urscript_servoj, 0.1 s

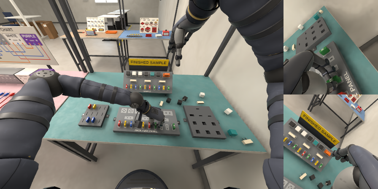R joints 105 33 -59 106 -104 112 -115, 494 -123 399, 0 0 -100, 100 0 0, 96, tips 15 -12 123, 21 106 124, 4 106 125, -13 107 122, -28 104 102. L joints 93 20 -111 109 89 -32 -4, 390 -79 46, 0 -2 -100, 4 100 -2, 3, tips 15 -38 124, 24 -55 125, 5 -56 125, -10 -43 56, -22 -41 51. Torso joints 687. Base. Head 0 45. Camera 131 0 551, 71 0 -71, 0 -100 0
servoj([1.8272, 0.5778, -1.0261, 1.8423, -1.8165, 1.9567, -2.0151]) # right
rq_move(0) # right
set_thumb([0.015, -0.012, 0.123]) # right
set_index([0.021, 0.106, 0.124]) # right
set_middle([0.004, 0.106, 0.125]) # right
set_ring([-0.013, 0.107, 0.122]) # right
set_little([-0.028, 0.104, 0.102]) # right
servoj([1.6196, 0.3487, -1.9376, 1.9071, 1.5454, -0.5574, -0.0782]) # left
rq_move(247) # left
set_thumb([0.015, -0.038, 0.124]) # left
set_index([0.024, -0.055, 0.125]) # left
set_middle([0.005, -0.056, 0.125]) # left
set_ring([-0.010, -0.043, 0.056]) # left
set_little([-0.022, -0.041, 0.051]) # left
set_torso([0.687])
set_base([0.000, 0.000, 0.0000])
set_head([0.0015, 0.7856])

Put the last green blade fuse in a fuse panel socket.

servoj([1.8258, 0.5793, -1.0264, 1.8382, -1.8177, 1.9542, -2.0200]) # right
servoj([1.6048, 0.3449, -1.9458, 1.8950, 1.5395, -0.5523, -0.0864]) # left
rq_move(255) # left
set_thumb([0.019, -0.066, 0.110]) # left
set_index([0.021, -0.041, 0.118]) # left
set_middle([0.005, -0.042, 0.118]) # left
set_base([0.000, 0.000, -0.0001])
